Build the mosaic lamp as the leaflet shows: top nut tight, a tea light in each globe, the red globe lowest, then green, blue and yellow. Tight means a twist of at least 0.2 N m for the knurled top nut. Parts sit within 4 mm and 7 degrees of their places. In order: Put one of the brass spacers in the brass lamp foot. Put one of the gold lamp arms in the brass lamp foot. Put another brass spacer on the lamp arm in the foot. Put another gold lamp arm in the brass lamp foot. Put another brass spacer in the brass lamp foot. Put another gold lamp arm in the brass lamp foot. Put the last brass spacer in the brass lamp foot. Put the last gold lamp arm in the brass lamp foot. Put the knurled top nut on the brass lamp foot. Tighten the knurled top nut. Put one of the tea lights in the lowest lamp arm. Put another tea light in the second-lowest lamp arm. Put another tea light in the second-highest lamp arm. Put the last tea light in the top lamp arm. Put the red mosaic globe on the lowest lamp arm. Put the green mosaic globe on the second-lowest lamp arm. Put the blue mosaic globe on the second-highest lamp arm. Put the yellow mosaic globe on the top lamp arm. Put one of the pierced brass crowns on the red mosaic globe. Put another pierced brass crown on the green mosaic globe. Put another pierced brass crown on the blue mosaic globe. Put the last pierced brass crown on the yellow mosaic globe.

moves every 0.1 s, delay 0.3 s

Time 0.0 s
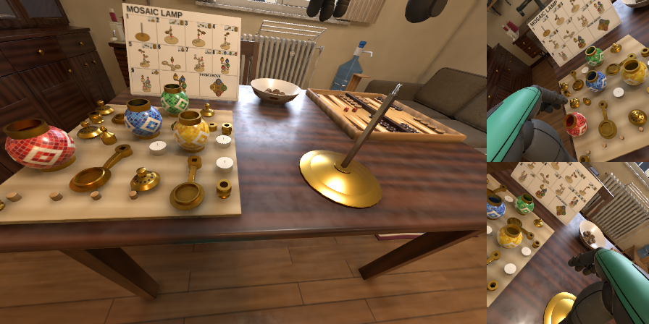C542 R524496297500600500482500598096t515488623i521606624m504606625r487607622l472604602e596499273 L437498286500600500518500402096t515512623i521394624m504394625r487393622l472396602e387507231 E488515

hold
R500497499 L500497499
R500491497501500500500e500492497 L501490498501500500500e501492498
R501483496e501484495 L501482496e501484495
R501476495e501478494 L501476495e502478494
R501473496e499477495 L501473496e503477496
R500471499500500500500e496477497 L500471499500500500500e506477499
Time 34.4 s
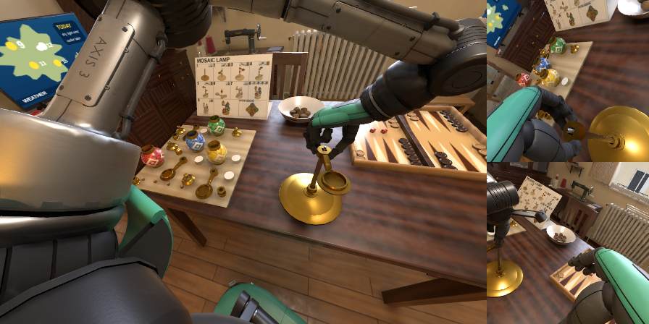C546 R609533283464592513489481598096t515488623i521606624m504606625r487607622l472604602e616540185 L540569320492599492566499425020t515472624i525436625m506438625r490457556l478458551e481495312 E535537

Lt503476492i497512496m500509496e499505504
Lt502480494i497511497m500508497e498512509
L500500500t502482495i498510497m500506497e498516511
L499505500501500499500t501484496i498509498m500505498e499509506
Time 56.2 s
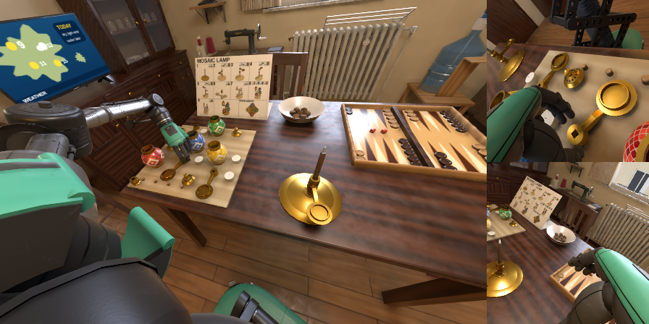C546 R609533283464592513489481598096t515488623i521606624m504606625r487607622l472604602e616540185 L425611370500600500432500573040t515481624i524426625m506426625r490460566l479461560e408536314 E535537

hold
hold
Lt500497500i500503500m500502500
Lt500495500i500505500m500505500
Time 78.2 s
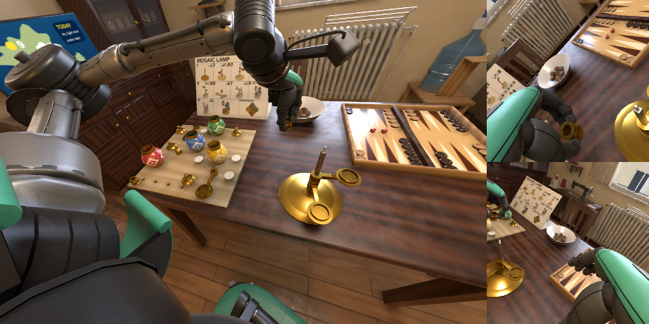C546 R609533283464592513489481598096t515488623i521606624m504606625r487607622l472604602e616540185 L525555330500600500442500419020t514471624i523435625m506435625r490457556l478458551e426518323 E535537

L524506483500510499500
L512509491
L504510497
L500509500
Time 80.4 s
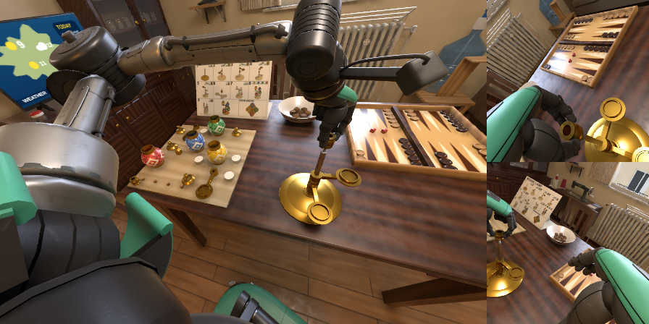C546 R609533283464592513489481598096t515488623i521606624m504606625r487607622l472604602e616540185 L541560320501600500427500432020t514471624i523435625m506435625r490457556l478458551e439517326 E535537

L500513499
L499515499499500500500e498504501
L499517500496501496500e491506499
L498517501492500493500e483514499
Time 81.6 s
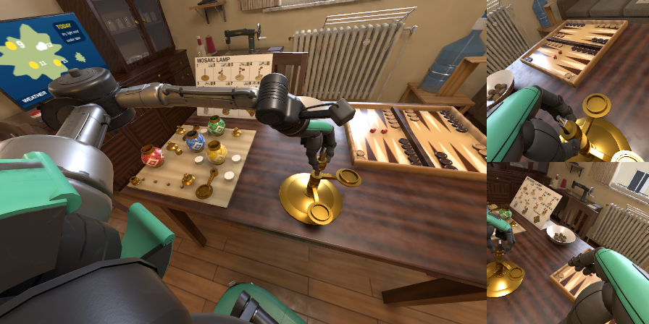C546 R609533283464592513489481598096t515488623i521606624m504606625r487607622l472604602e616540185 L540579320521595478427500432020t514471624i523435625m506435625r490457556l478458551e427529325 E535537

L500506499
hold
hold
Lt501494499i499503499m500503499
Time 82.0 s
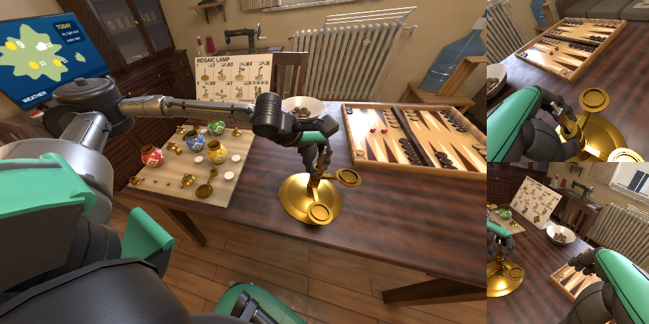C546 R609533283464592513489481598096t515488623i521606624m504606625r487607622l472604602e616540185 L540586320523594475426500432020t514471624i524435625m506435625r490457556l478458551e426532324 E535537

Lt499500500i499500500m500501500
Lt500501500i500499500m500499500
Lt500502500i500499500m500498500
Lt501502500i501498500m500497500
Lt501502500i500497500m500497500
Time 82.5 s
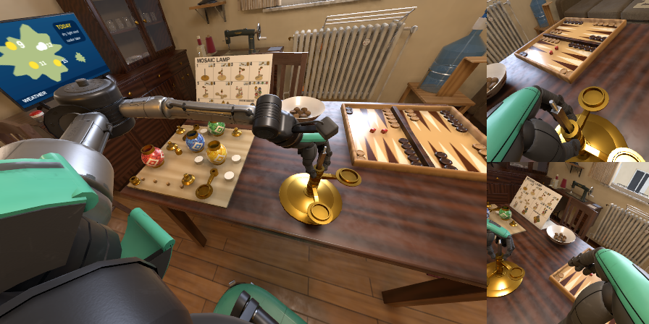C546 R609533283464592513489481598096t515488623i521606624m504606625r487607622l472604602e616540185 L540586320523594475426500432022t514471624i524435625m506435625r490457556l478458551e426532324 E535537

Lt501507500i500493500m500493500r500500503l500501503
Lr500501504
Li499496500r500502507l501502506
Lm500499500l500501503
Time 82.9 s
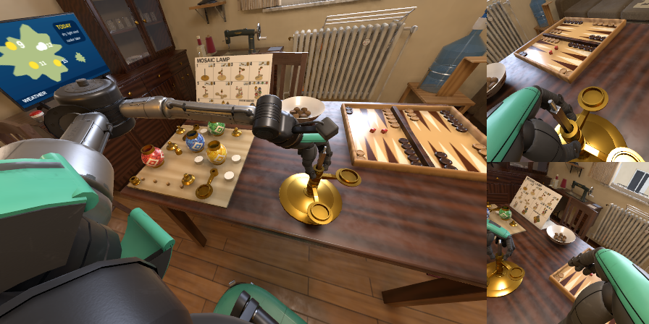C546 R609533283464592513489481598096t515488623i521606624m504606625r487607622l472604602e616540185 L540586320523594475426500432027t514474624i525432625m506431625r490457556l478458551e426532325 E535537

Lr500500503l500500503
Lr500500502l500500502
L499496501r500500502
L497490503l501500501
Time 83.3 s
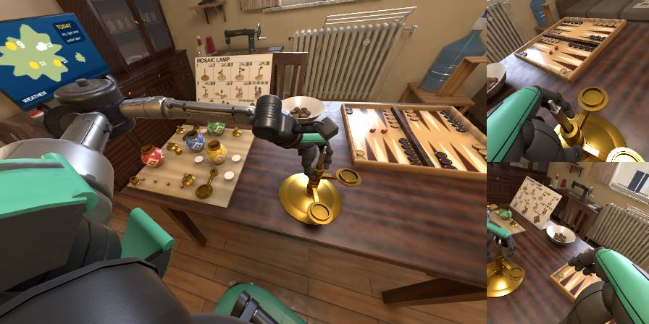C546 R609533283464592513489481598096t515488623i521606624m504606625r487607622l472604602e616540185 L540586320523594475426500432039t514480624i524426625m506426625r490459563l478460556e426532325 E535537

L495484504r500500502l501500501
L494480505500499500500
L492474508500498500500l500501501
L488465511500497500500
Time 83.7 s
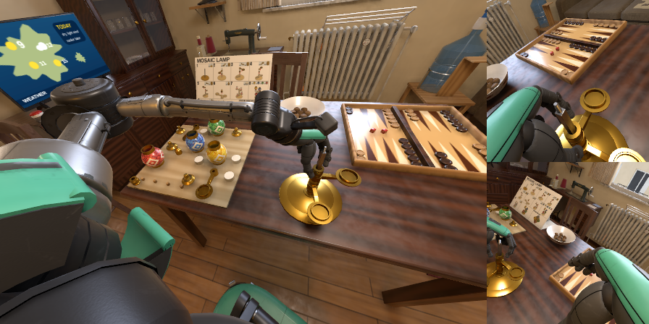C546 R609533283464592513489481598096t515488623i521606624m504606625r487607622l472604602e616540185 L540583321523594475427500432039t514480624i524426625m506426625r490459565l478460558e425532324 E535537

L483459513501495501500
L478456514501493502500e485487491
L474457514501490502500e483488489
L470459515501486502500
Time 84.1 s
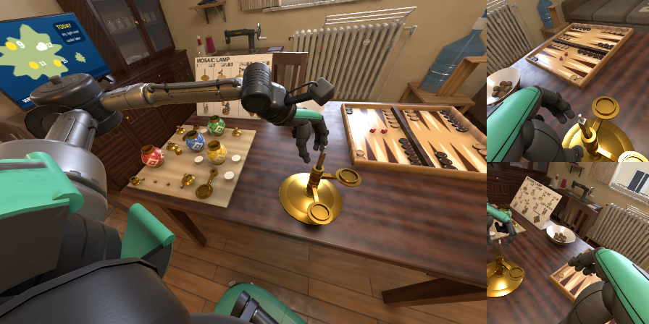C546 R609533283464592513489481598096t515488623i521606624m504606625r487607622l472604602e616540185 L535571325524594476429500429039t514480624i524426625m506426625r490459566l478461560e421529322 E535537

L465463516502481503500
L460471517502477504500
L458479517502474505500
L459488515502472506500
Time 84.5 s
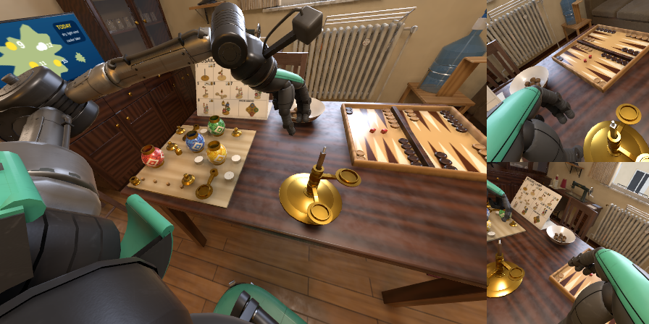C546 R609533283464592513489481598096t515488623i521606624m504606625r487607622l472604602e616540185 L524553331526595482442500418039t514480624i524426625m506426625r490459566l478461560e414525318 E535537

L460496514501471506500
L460503512501471506500
L461510511500471506500
L463515510499471506500
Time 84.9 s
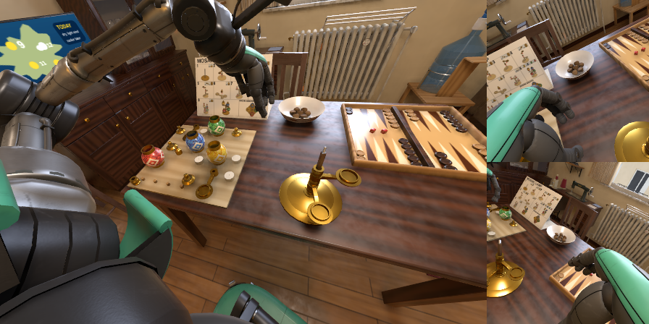C546 R609533283464592513489481598096t515488623i521606624m504606625r487607622l472604602e616540185 L507546338524597495477500403039t515480624i524426625m506426625r490459566l478461560e408525313 E535537

L464521510499471507500
L464525510499471507500
L465530509498471506500
L466536508497471505500
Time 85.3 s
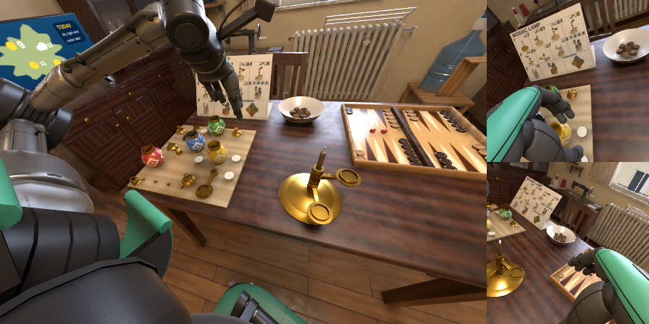C546 R609533283464592513489481598096t515488623i521606624m504606625r487607622l472604602e616540185 L490550343517598503519499402039t515480624i524426625m506426625r490459566l478461560e405527311 E535537

L468541508497472505500
L470544507497474505500
L473546506497477504500
L477548505498480503500
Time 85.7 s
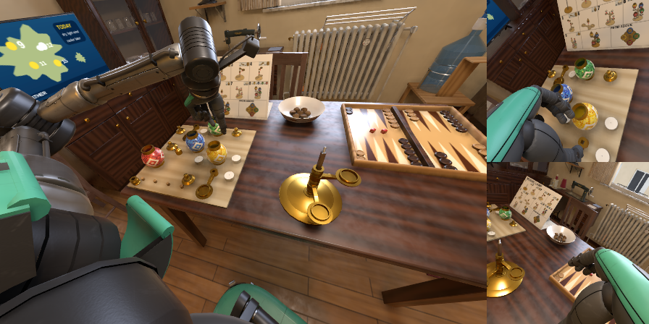C546 R609533283464592513489481598096t515488623i521606624m504606625r487607622l472604602e616540185 L476564347508600504557499418039t515480624i524426625m506426625r490459566l478461560e403530310 E535537

L481549503498483502500
L485549502498487502500
L490543501499491502500e503502505
L494535500499495501500
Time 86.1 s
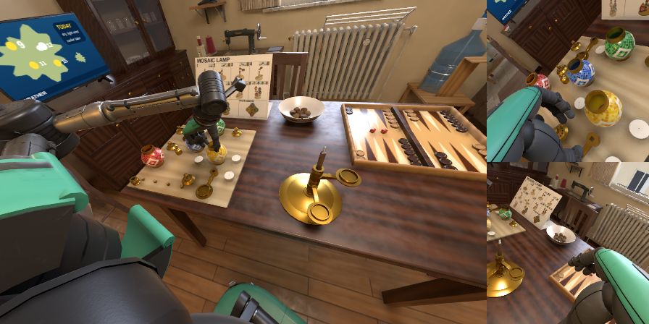C546 R609533283464592513489481598096t515488623i521606624m504606625r487607622l472604602e616540185 L465584349502600502580499441039t515480624i524426625m506426625r490459566l478461560e402533309 E535537

L497525501500497500500
L498519499
L499511499
L500504500
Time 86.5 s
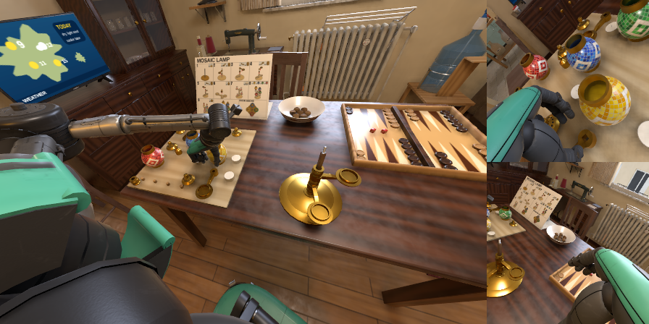C546 R609533283464592513489481598096t515488623i521606624m504606625r487607622l472604602e616540185 L461601350500600500587500451039t515480624i524426625m506426625r490459566l478461560e404535311 E535537

hold
hold
hold
L500508498
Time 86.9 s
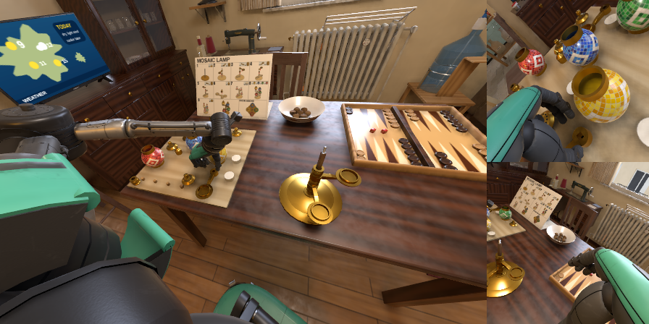C546 R609533283464592513489481598096t515488623i521606624m504606625r487607622l472604602e616540185 L460605350500600500587500451039t515480624i524426625m506426625r490459566l478461560e405536311 E535537

L499516497
L499518498
L500516500
L500510500
hold
